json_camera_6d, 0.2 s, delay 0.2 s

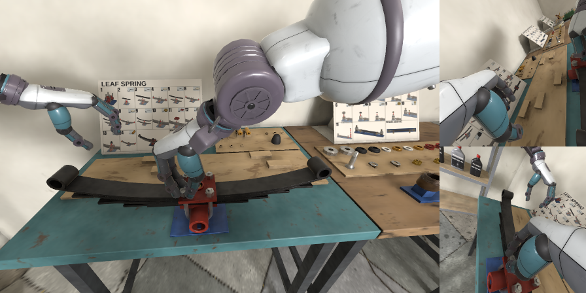R -79 91 366, 0 86 50, -87 -25 43, 5, tips 21 42 152, 34 68 154, 8 67 154. L -335 -30 478, 19 73 65, -69 57 -45, 57, tips 21 -19 153, 30 -97 155, 6 -96 155. Base. Head -4 31. Camera 390, 0 -86 -52
{"right": {"position": [-0.079, 0.091, 0.366], "rotation": [-0.492, 0.439, -0.752, -0.871, -0.247, 0.425], "gripper": 0.005, "thumb": [0.021, 0.042, 0.152], "index": [0.034, 0.068, 0.154], "middle": [0.008, 0.067, 0.154]}, "left": {"position": [-0.335, -0.030, 0.478], "rotation": [0.703, 0.366, -0.610, -0.687, 0.574, -0.447], "gripper": 0.057, "thumb": [0.021, -0.019, 0.153], "index": [0.030, -0.097, 0.155], "middle": [0.006, -0.096, 0.155]}, "base": [0.000, 0.000, 0.000], "head": [-0.070, 0.542]}

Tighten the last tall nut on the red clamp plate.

{"right": {"position": [-0.079, 0.091, 0.365], "rotation": [-0.893, 0.231, -0.385, -0.449, -0.458, 0.767], "gripper": 0.000, "thumb": [0.023, 0.056, 0.149], "index": [0.031, 0.057, 0.150], "middle": [0.008, 0.060, 0.151]}, "left": {"position": [-0.335, -0.030, 0.478], "rotation": [0.703, 0.367, -0.609, -0.686, 0.574, -0.446], "gripper": 0.057, "thumb": [0.021, -0.019, 0.153], "index": [0.030, -0.097, 0.155], "middle": [0.006, -0.096, 0.155]}, "base": [0.000, 0.000, 0.000], "head": [-0.069, 0.542]}
